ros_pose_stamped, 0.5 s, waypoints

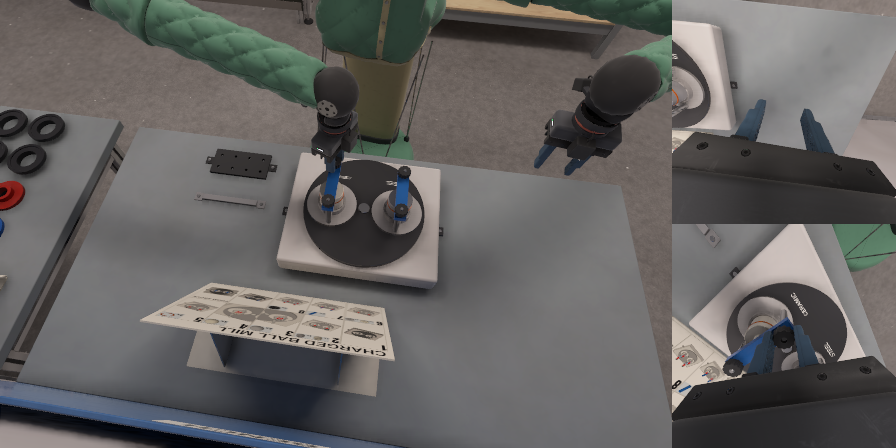R 629 50 183, 0 0 -100, -97 26 0, 28. L 564 495 262, 0 0 -100, 1 100 0, 50. Base. Camera 1129 196 903, -43 -12 -89, -28 96 0
right_pose: {position: {x: 0.6290, y: 0.0498, z: 0.1827}, orientation: {x: -0.608, y: 0.794, z: 0.001, w: 0.000}}
right_gripper: {position: 0.0279}
left_pose: {position: {x: 0.5643, y: 0.4949, z: 0.2616}, orientation: {x: 0.004, y: 1.000, z: 0.000, w: 0.001}}
left_gripper: {position: 0.0497}
base: {forward: 0.0000, left: 0.0000, turn_left: 0.000}

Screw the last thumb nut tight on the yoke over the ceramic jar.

right_pose: {position: {x: 0.6287, y: 0.0506, z: 0.1813}, orientation: {x: -0.109, y: 0.994, z: 0.000, w: 0.000}}
right_gripper: {position: 0.0000}
left_pose: {position: {x: 0.5644, y: 0.4949, z: 0.2619}, orientation: {x: 0.004, y: 1.000, z: -0.001, w: 0.001}}
